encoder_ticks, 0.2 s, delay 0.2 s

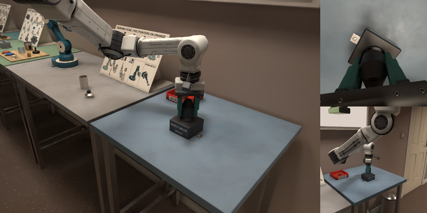R joints -27 55 89 103 -55 -98 -114, 682 -221 79, 0 0 -100, -66 75 0, 46. Torso joints 541. Base. Camera 65 -664 484, 65 61 -46, 69 -73 1
1743,2669,3059,3215,1418,930,750,46,541,0,0,2048

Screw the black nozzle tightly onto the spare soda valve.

1762,2766,3142,3207,1338,1024,1287,36,540,0,0,2048
